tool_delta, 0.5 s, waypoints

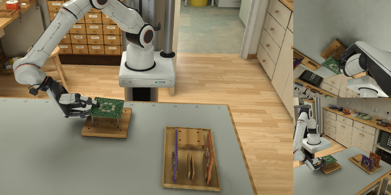R -209 685 946, 99 10 6, -10 99 1, 2, tips 21 54 176, 34 77 178, 9 77 178, -15 61 80, -31 59 73. Base. Camera 772, 0 56 83, 100 -1 0

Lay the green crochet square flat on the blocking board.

R501511501491502502498t503518494i497489496m499491496r500501500l501500500 B500500500
